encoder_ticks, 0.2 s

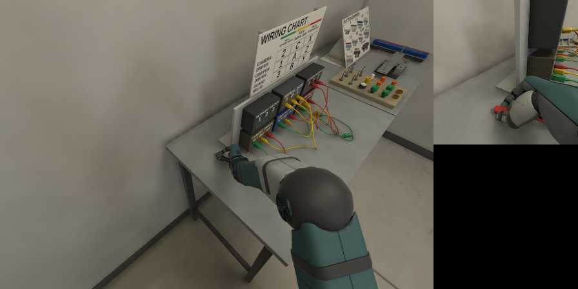R joints -65 50 96 -21 60, 327 655 15, -26 66 -70, 93 36 -1, 2, tips 15 35 124, 16 58 125, 7 44 65. Torso joints 598. Base. Head 53 49. Camera -12 235 698, 40 52 -75, 79 -61 0
1310,2614,3135,1811,2725,2,15,35,124,16,58,125,7,44,65,598,0,0,2048,2647,2602

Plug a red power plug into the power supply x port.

1310,2610,3138,1812,2725,0,20,71,105,23,24,105,7,45,63,598,0,0,2048,2646,2601
